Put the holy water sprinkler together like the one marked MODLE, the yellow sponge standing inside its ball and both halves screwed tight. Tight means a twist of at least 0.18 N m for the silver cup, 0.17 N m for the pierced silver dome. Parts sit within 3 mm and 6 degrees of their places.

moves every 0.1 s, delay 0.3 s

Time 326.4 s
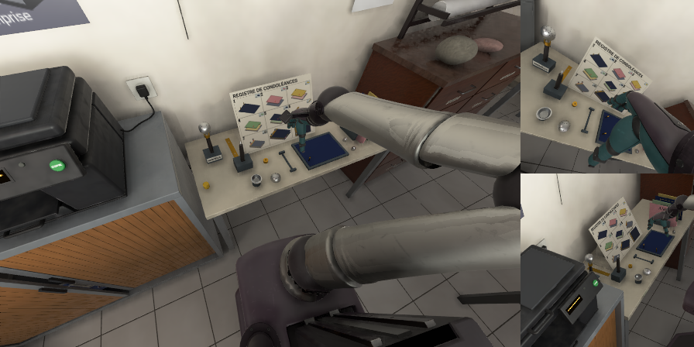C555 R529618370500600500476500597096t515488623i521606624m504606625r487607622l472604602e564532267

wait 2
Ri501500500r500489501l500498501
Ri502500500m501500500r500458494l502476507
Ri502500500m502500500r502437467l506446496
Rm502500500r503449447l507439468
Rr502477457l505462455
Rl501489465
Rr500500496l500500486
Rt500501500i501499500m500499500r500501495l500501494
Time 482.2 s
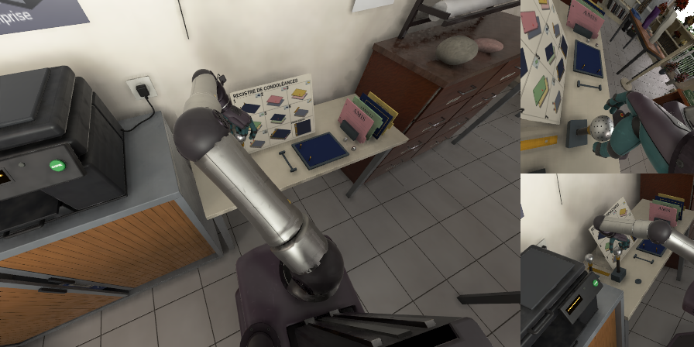C555 R479637393493600498599507484065t515507624i524587626m507587625r490540566l479539560e473560312

R499499499502494492500
R500499499501484494500
R501499499501469498500
R501499499500454500500
R501499498500444500500
R500499498500439500500
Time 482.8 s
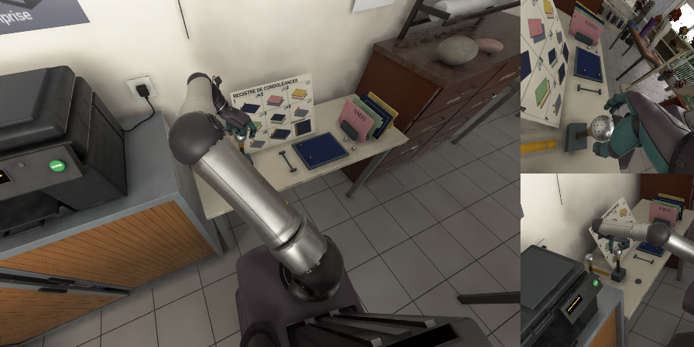C555 R479637393500600500600500496065t515507624i524587626m507587625r490540566l479539560e471559308

R500500498501437500500
R500500498501436500500
R500500498501439500500
R500499498500444500500
R500499498500449501500
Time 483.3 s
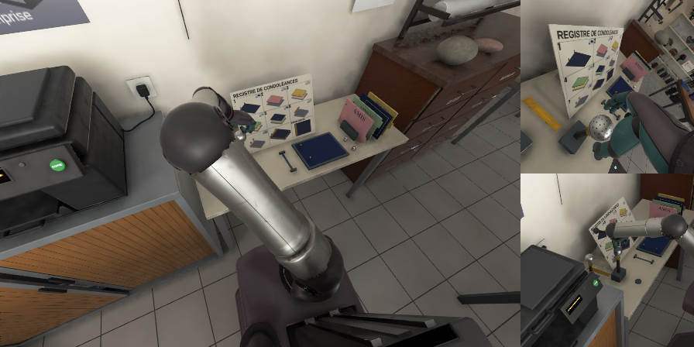C555 R479637394500600499568500573065t515507624i524587626m507587625r490540566l479539560e482542295

R501498499501454501500
R502498499501459501500e555489518
R501497499501463501500
R501498499500464501500e553499522
R501498500500463501500e555503524
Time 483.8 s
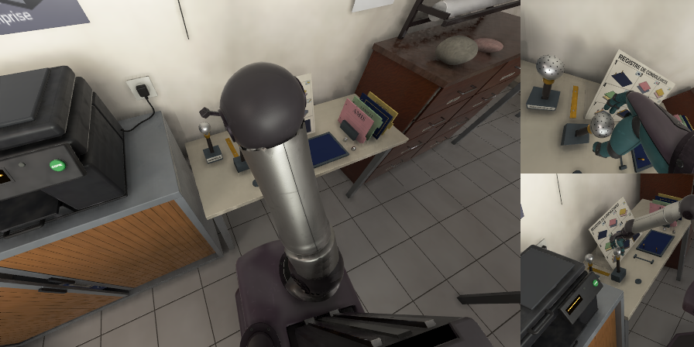C555 R479638393501600499494501600065t515507624i524587626m507587625r490540566l479539560e506533300

R502498500500462501500e553508525
R501498500500460501500
R500498500500452502500
R500498500500444502500
R501497501500439502500
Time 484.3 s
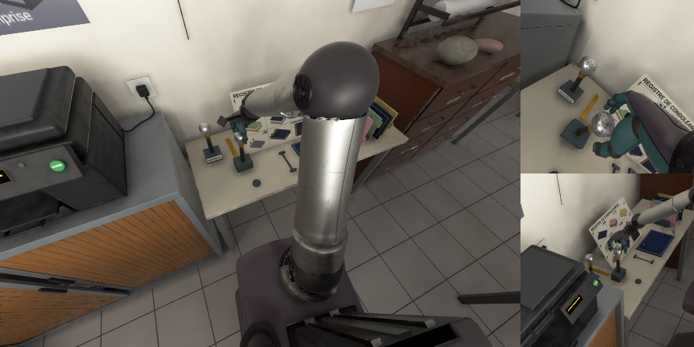C555 R478638393502600500441502581065t515507624i524587626m507587625r490540566l479539560e529534310

R501497501500437502500e529543546
R501498500499437501500
R501499500499439501500
R501499499499449501500
R502499500499461501500
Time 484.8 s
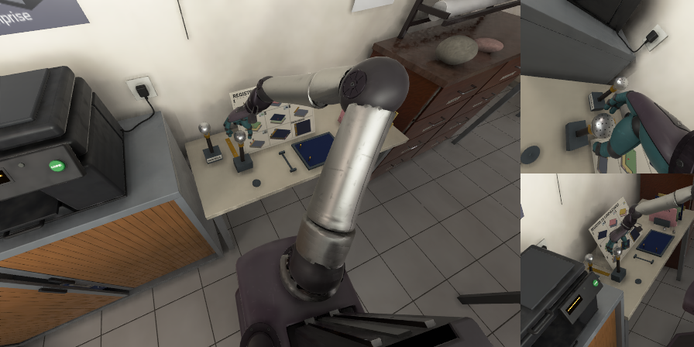C556 R479641393501600501400501504065t515507624i524587626m507587625r490540566l479539560e549553329

R501499499499477500500
hold
hold
hold
hold
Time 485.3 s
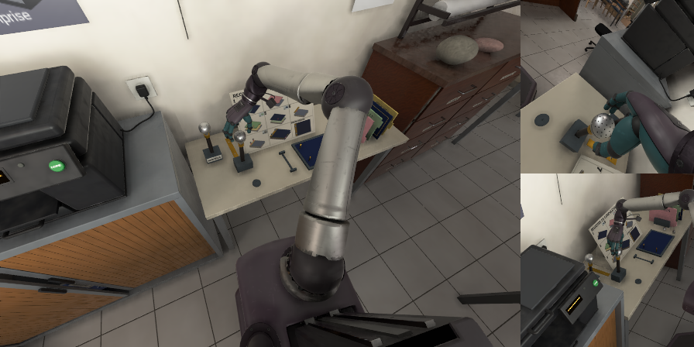C555 R477637394500600501415500447065t515507624i524587626m507587625r490540566l479539560e543561339

hold
hold
R500499499
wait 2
R500500499t500505500i499495500m500495500
hold
R499501498m500495500
Rt500504500i500495500m500495500
Rt500504500m500495500
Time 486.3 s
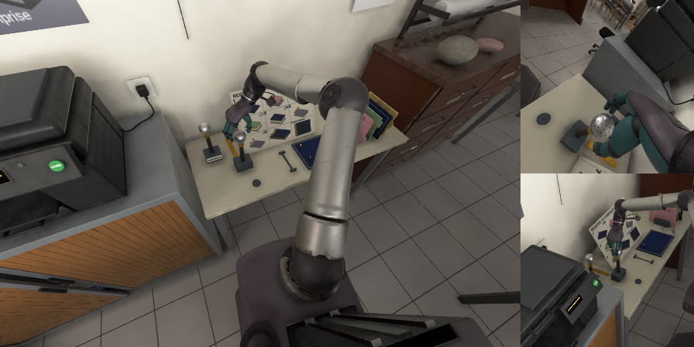C555 R477637394500600500416500446061t515509624i524585626m507585625r490540566l479539560e542562339

Rt500504500i500495500m500495500
R501499499t500504500i500495500m500495500
Rt500504500i500495500m500495500
Rt500499500i500495500m500495500
Rt500500499i500499500m500499500
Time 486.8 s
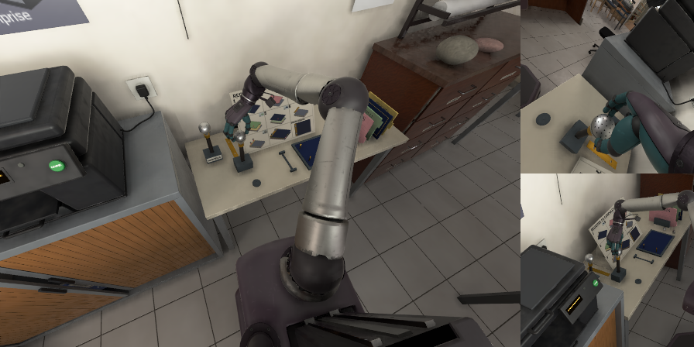C555 R477638393500600500416500446048t515514624i523578626m507577625r490540566l479539560e542562339

Rt501509499i500497499m500497499r500500499l500500499
Rt501519498i500494499m499494498r500500497l501500497
Rt501523496i499491498m499491497
Rt501520496r500500497l501501497
Rt501521496i499488498m500488497r500500497l501500497
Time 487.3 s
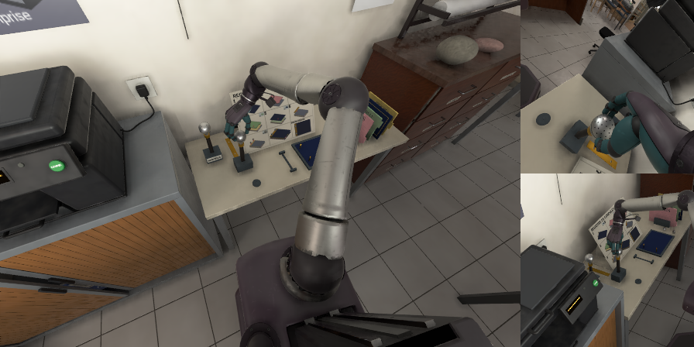C555 R477638393500600500416500446044t515515624i524574625m507574626r490540565l479539559e542562339

Rr500500497l500500498
Rr500500497l500500498
hold
Rr500501497l500501498
hold
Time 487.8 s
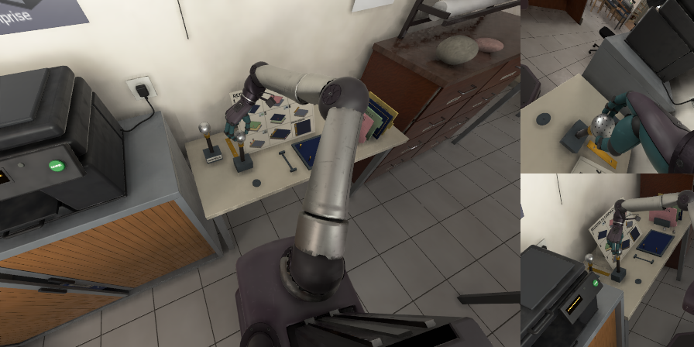C555 R477638393500600501416500446041t515517624i524573625m506574626r491540560l479539555e542561339

hold
Ri498490498r499501499l500501499
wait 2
R500499499500503500500r500501499l500501499
R500500499500512500500
R500500499500523500500
R501500499500530500500
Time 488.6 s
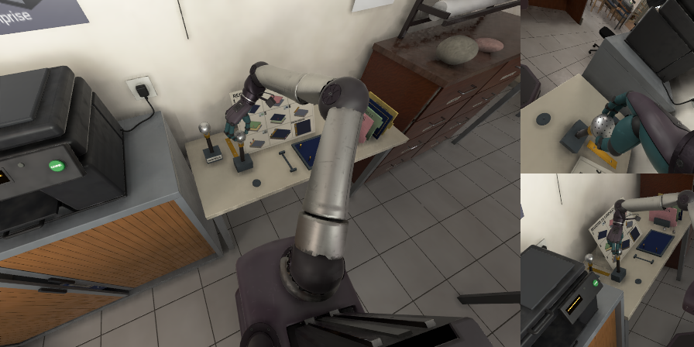C555 R477638393500600501416500446041t515517624i523573625m506574626r490541557l478541552e542561339

R500500500500532501500
R500500500500532501500
R500500500500532501500
R500500499500532500500
R500500500501533500500
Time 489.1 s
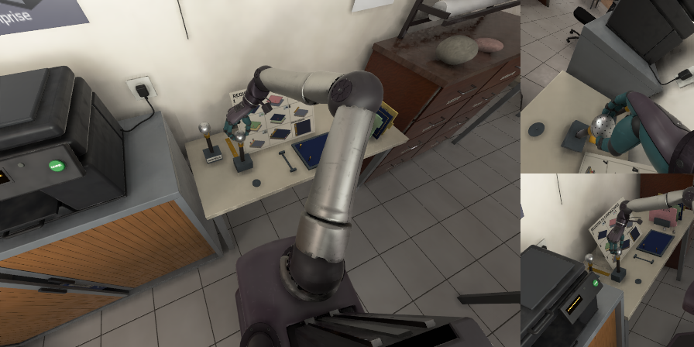C556 R478641393501600500403501477041t514517624i523573625m506574626r490542556l478542551e549557332

R500500500501533500500
R500500500501532500500
R500500499500532500500
R501500500500532500500t503521496r500501500
R501500500501532500500
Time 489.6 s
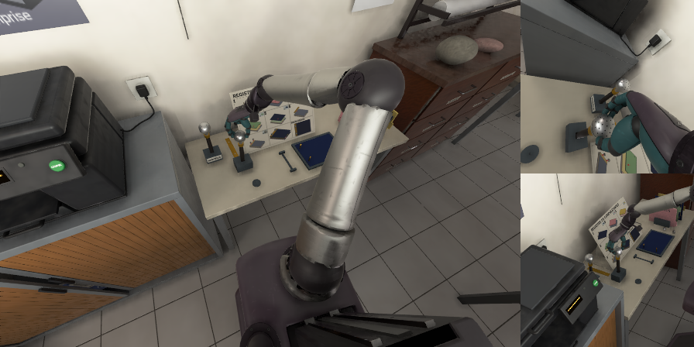C555 R477638394501600500405501530041t514517624i523573625m506574626r490542556l478542551e543543321

R501500500501532500500
R500500499501532500500
R500500499500533500500
R500501499500533500500
R500500500501532500500
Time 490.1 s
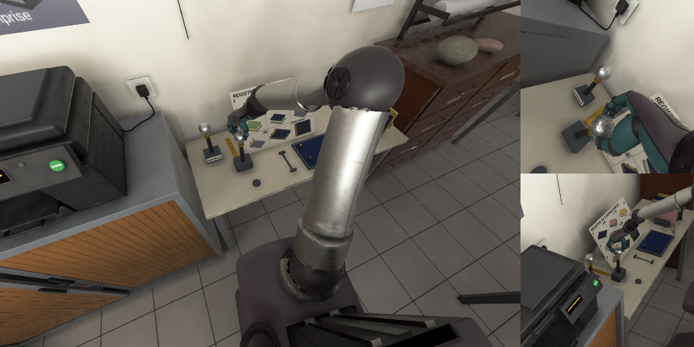C555 R477638394501600500430501572041t514517624i523573625m506574626r490543556l478542551e530535311

R501500499501532500500
R501500500500532500500
R501501500500533499500
R501501500500533499500
R501500499501532499500
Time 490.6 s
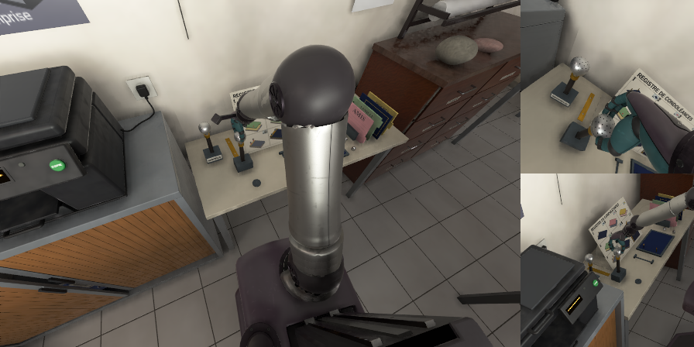C555 R477638394500600500473500596041t514517624i523573625m506574626r490543556l478542551e506533300

R501500500501532499500
R501501500500532499500
R501501500500533499500
R501501499500533499500
R501501499500533499500
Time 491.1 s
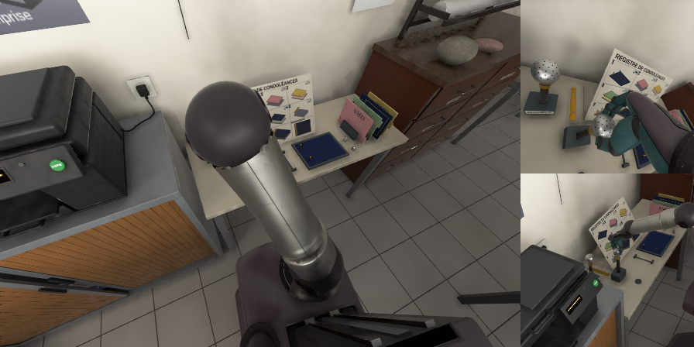C555 R478638394499600500523500597041t514517624i523573625m506574626r490543556l478542551e483540292

R501501499500532499500
R502501499499532499500
R502501499499533499500
R502502499499533499500
R501502499499533499500
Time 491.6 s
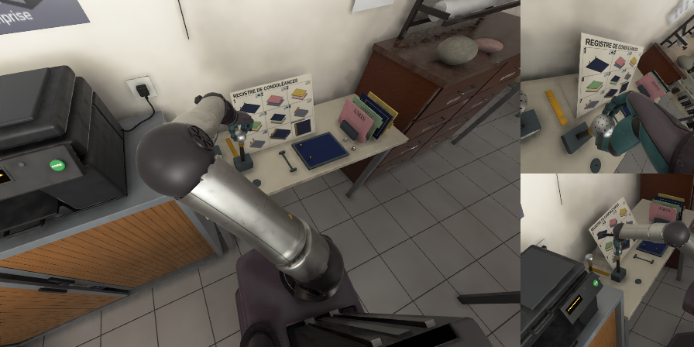C555 R478638394499600501567500575041t514517624i523573625m506574626r490543556l478542551e468552290

R501501499499532499500
R501501499499532500500
R502501499499533500500
R502502498499533500500t504521496i499489498
R502502498499533500500
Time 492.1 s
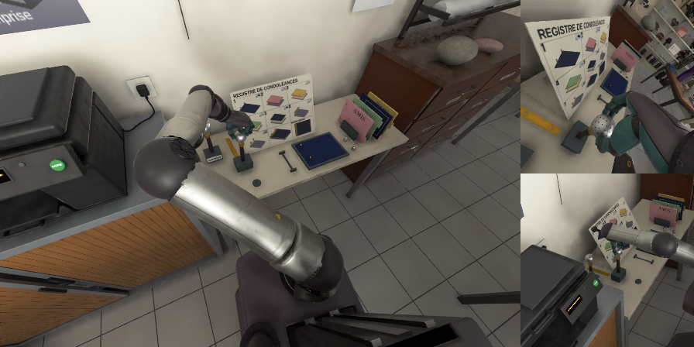C555 R478638394500600501594500534041t514517624i523573625m506574626r490543556l478542551e461564298

R501501498499532500500
R501501498499530500500
R501501498499520500500
R501501499499510500500
hold
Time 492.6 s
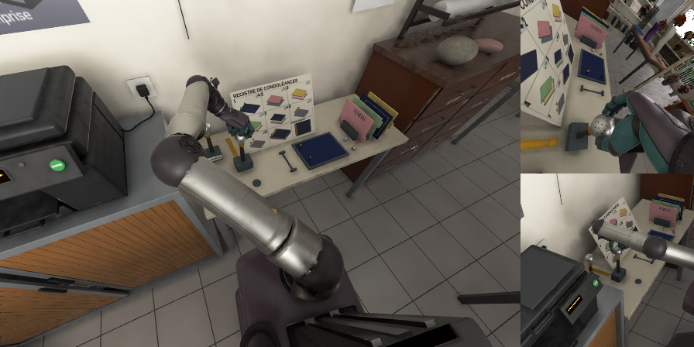C555 R478638394500600501599501484041t515517624i524573626m506574626r490543556l478542551e462572309

R501501499
R501501499499500500500
Rt502515498i499493499m500492498
Rt500504500i500498500m500498500
Rt500499500i500501500m500501500
Rt500497500i500503500m500503500
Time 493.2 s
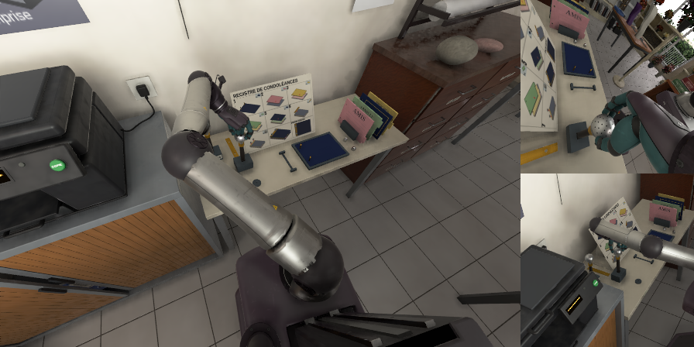C555 R478638394500600501596500471042t515516625i524573626m506574626r490543556l478542551e462574312

Rt500495500i500507500m500506500
Rt500489499i500513499m500513499r500498504l500500503
Rt500493500i500510500m500510500r500499504l501498505
Rt500497500r500500505l500499503
Ri500501500m500501500r500499505l501498504
Rr500499505l500499504
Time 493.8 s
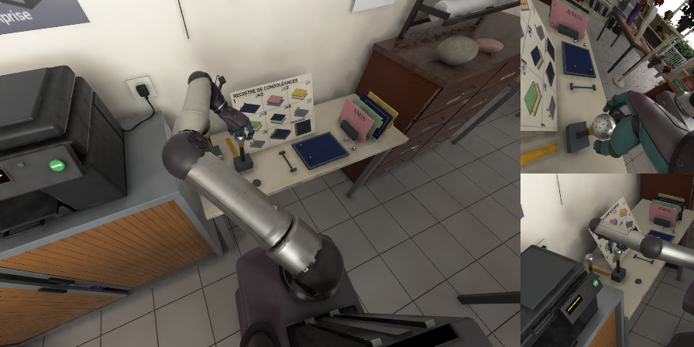C555 R478638393500600500596500471064t515507624i524585625m506586625r490541559l478541554e462574312

Rr500498503l501499503
Rr500500502l500500502
hold
hold
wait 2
R502499499
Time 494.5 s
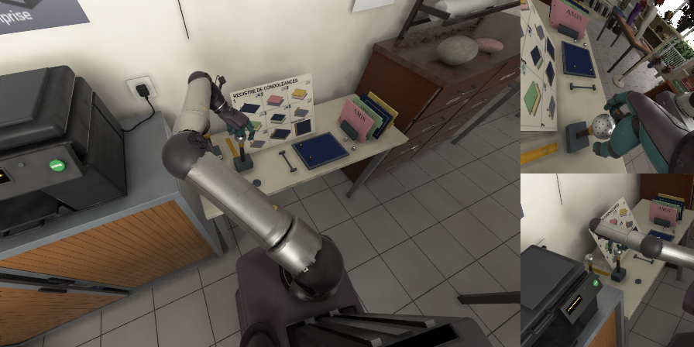C555 R478638393500600500596500471064t515507624i524586625m506587625r490540566l478539559e462574312

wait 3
R501499500500489500500
R501499500500476500500
R501499500500458500500
R501499499500446500500
R501499499500438500500
R500499499500435500500
R500499499501435500500
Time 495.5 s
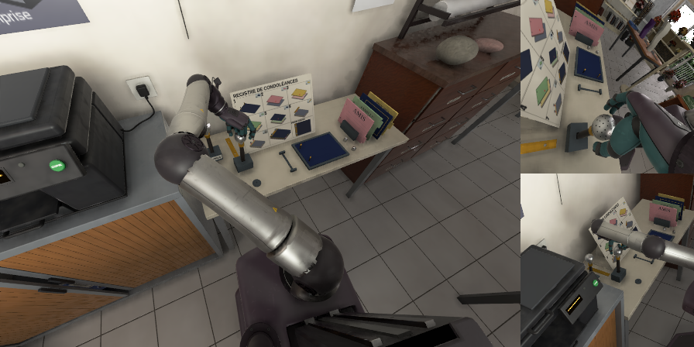C555 R478638394500600500600500504064t515507624i524586625m506587625r490540566l478539559e461566301

R499499499501435500500
R500499498501438500500
R500500498501440500500
R500499498501447500500
R500497499501454501500e569473522
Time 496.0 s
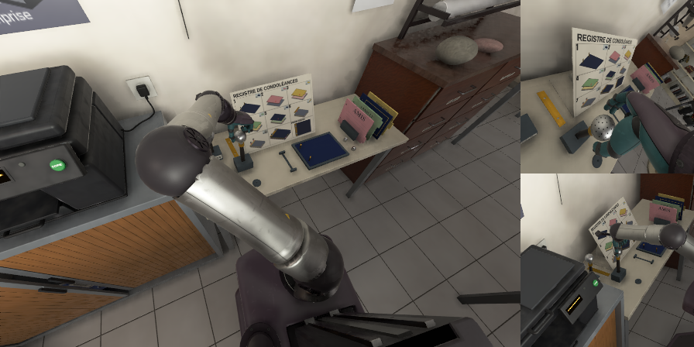C555 R478638394500600499552501585064t515507624i524586625m506587625r490540566l478539559e477545291

R500496499501460501500e563482523
R501497499501462501500e561489524
R501498499501462501500e559495525
R502498500501462501500e555500525
R501498500500461501500
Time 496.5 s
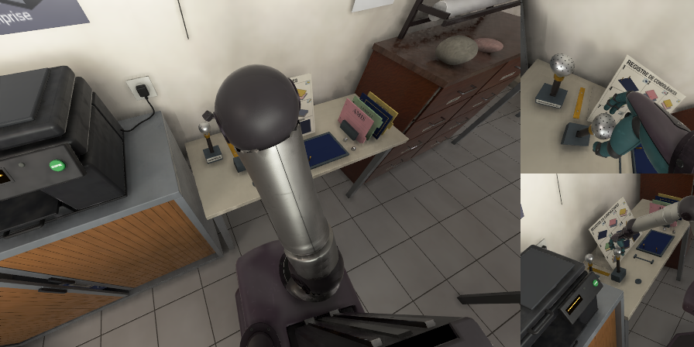C555 R478639394501600499480501598064t515507624i524586625m506587625r490540566l478539559e505533300

R501498500500454501500
R500498499500445502500e549518537
R501497499500438502500
R501497499499435502500
R502498499499434501500
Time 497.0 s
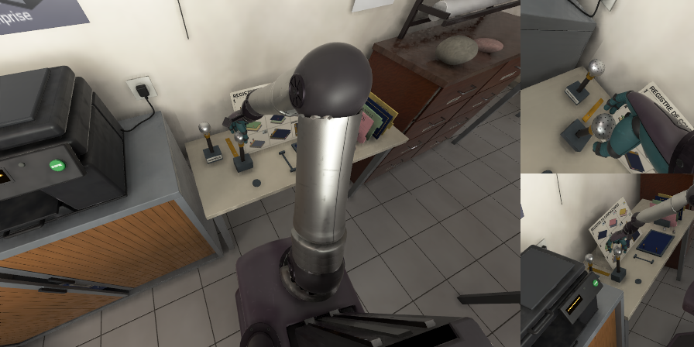C555 R477639394502600500426502568064t515507624i524586625m506587625r490540566l478539559e527536313

R503498500499435501500
R504499500499444501500
R504499499499456501500
R502500499499472500500
R501499499499486500500
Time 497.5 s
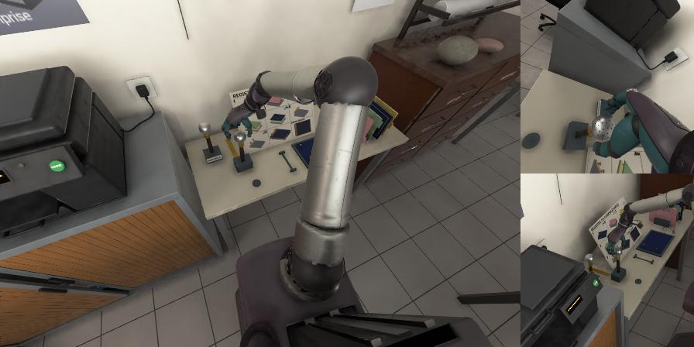C555 R477638394501600501403501476064t515507624i524586625m506587625r490540566l478539559e535551331

hold
R501499499
hold
hold
hold
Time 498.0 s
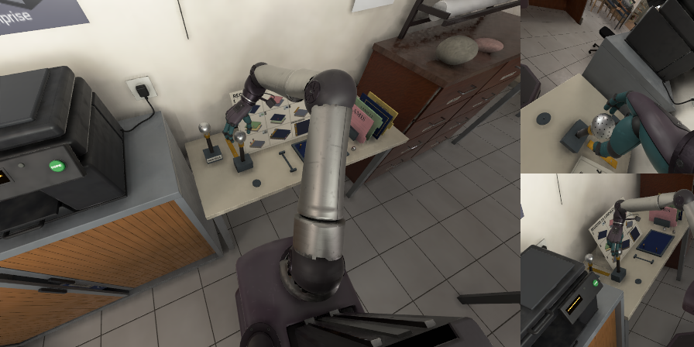C555 R477638393500600500416500446064t515507624i524586625m506587625r490540566l478539559e533556336

hold
R500500499
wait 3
R500498499t500505500i500495500m500495500
hold
Ri500495500m500495500
Rt500504500i500495500m500495500
Rt500504500i500495500m500495500
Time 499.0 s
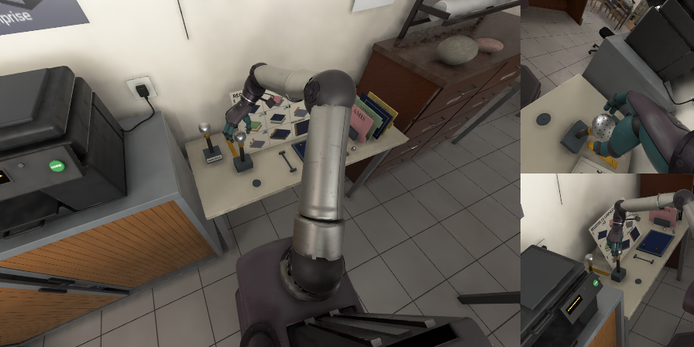C555 R477638393500600500416500446057t515510625i524583625m506583625r490540566l478539559e533557336

Rt500504500i500495500m500495500
Rt500504500i500495500m500495500
R501499499t500504500i500495500m500495500
Rt500499500i500495500m500494500
Rt500505499i499498499m500498499
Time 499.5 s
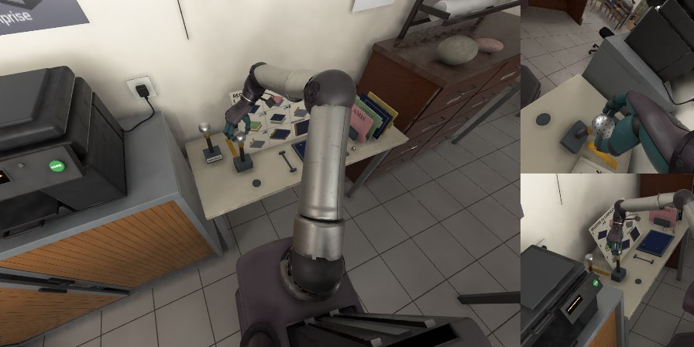C555 R477638393500600500416500446046t515515625i524576625m506576626r490540566l478539559e533556336

Rt501515498i499495499m500495498r500500498l501500498
Rt502525495i499492498m500492497r500500497
Rt502524495i499490498m500490497l501500497
Rt502524495i499488498m500488497r500500497
Rr500500497l500500498
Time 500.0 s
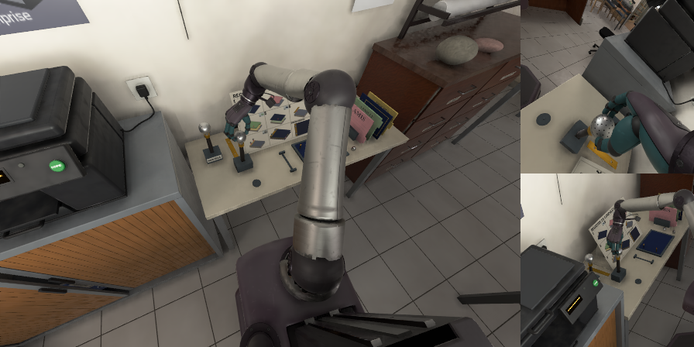C555 R477638393500600500416500446042t515517624i524574625m506574625r490540564l479539558e533556336

Rl500500498
Rr500500497l500500498
R501499499500502500500
R501500500500509500500r500501497l500501498
R500500500500518500500
R500500499501524500500
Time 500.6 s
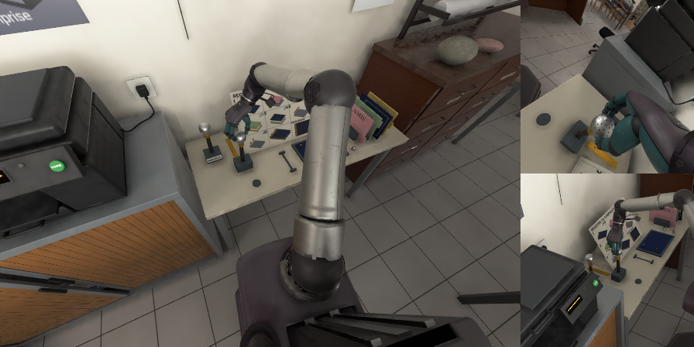C555 R477638393500600500416500446041t515517624i524573625m506574625r491540560l479539554e533556336

R500501499501527500500t503524495r499501498l500501498
R501500499500527500500
R501500500500527501500
R501500500500527501500t504524495r500502499
R500500499501528500500
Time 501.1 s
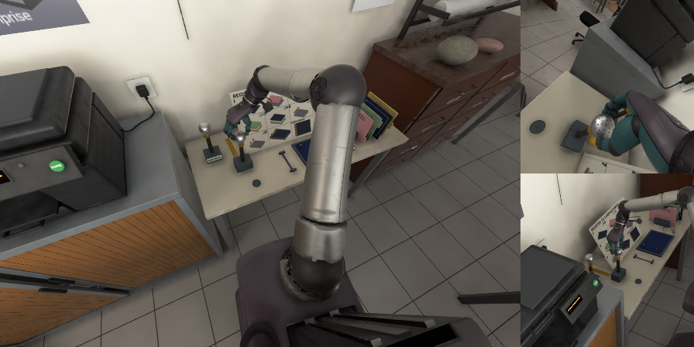C555 R477638394501600500404501473041t514517624i524573625m507574625r490541557l478541552e535550330

R500500499501527500500
R500500499500527500500
R500500500500527500500
R500500500500527500500
R500500499501527500500
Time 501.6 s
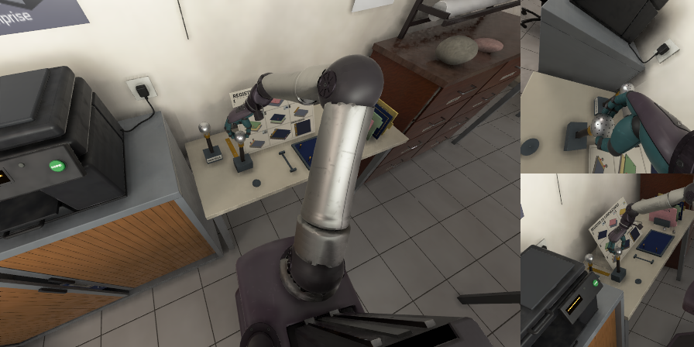C555 R477638394500600500401500515041t515517624i524573625m507574625r490543555l478541551e535542322

R500500499501527500500
R500500499500527500500
R500500499500527500500
R500500500500527500500
R500500500501527500500
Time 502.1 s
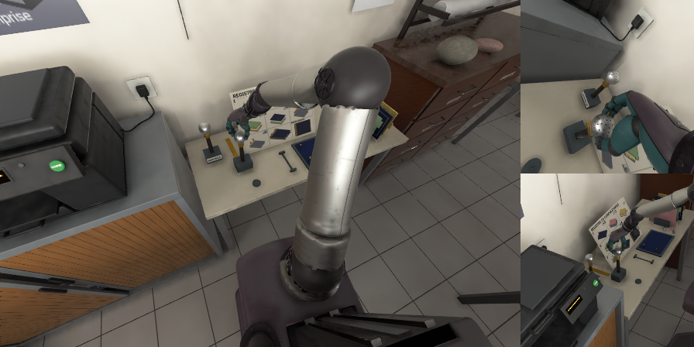C555 R477638394500600500416500554041t515517624i524573625m507574625r490543555l478541551e530537314

R500500500501527500500
R501500499500527500500
R501500499500527500500
R501500499500527499500
R500500500500527499500
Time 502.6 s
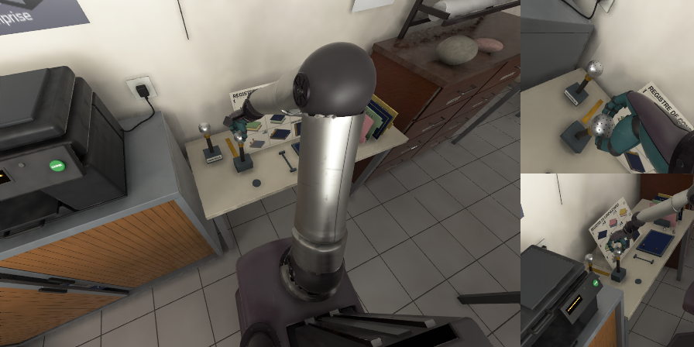C555 R477638394500600500445500584041t515517624i524573625m507574625r490543555l478541551e517533306

R500501500500527499500
R500501500500527499500
R501500499501527499500
R501500499501527499500
R501501500500527499500
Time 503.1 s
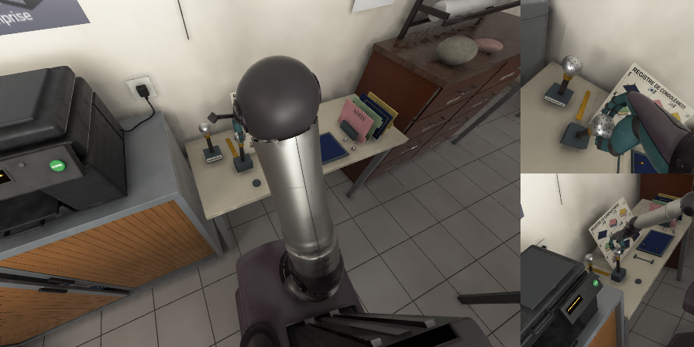C555 R478638394500600499484501599041t515517624i524573625m507574625r490543555l478541551e496535297

R501501500500527499500
R501500500500527499500
R501500499500527500500
R501501500500527500500
R501501500500528499500
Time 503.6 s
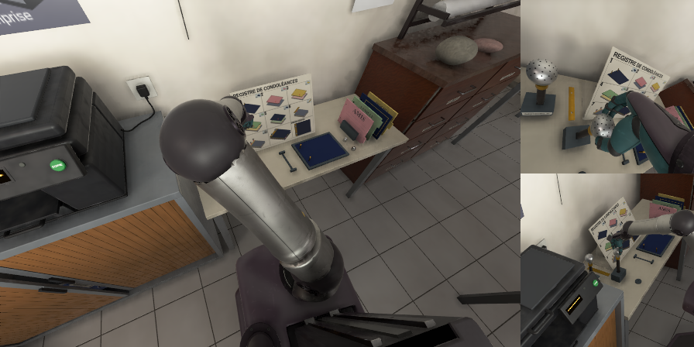C555 R478638394500600500525500597041t515517624i524573625m507574625r490543555l478541551e475545289

R501501500500527499500
R501501499500527499500
R501501499499527500500
R501500499499528500500
R501501499499528500500
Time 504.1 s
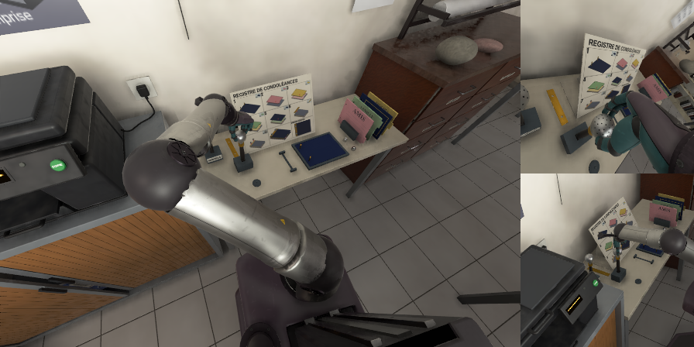C555 R478638394500600501562500578041t515517624i524573625m507574625r490543555l478541551e462558287

R501501499500527499500
R501501499500527499500
R501501499499527500500
R502501499499527500500
R502501499499527500500
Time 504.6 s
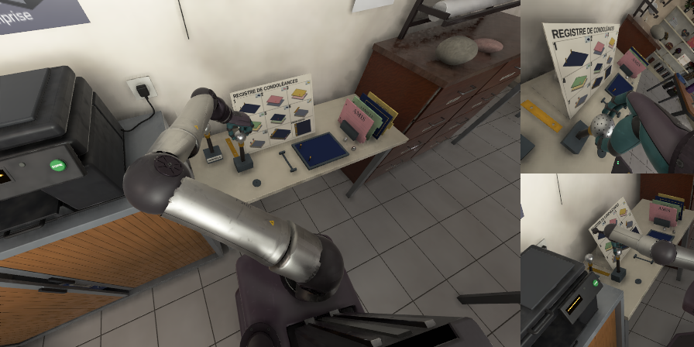C555 R478638394500600501589500546041t515517624i524573625m507574625r490543555l478541551e456568292

R502501499499527500500
R501501499499528500500
R501501499499526500500
R501501499499518500500
hold
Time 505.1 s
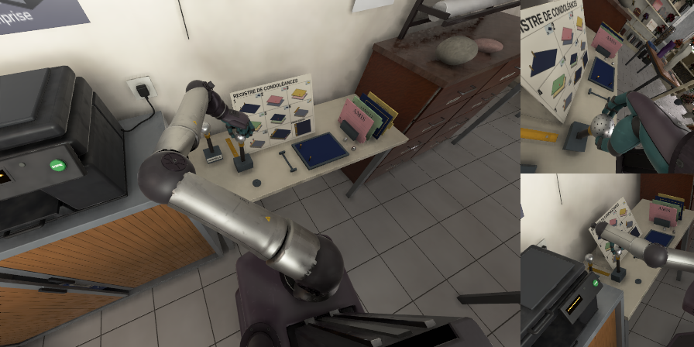C555 R478638394500600501600500506041t515517624i524573625m507574625r490543555l478541551e456576302

hold
hold
hold
Rt502512498i499494499m499494498
Rt499500500i500499500m500499500
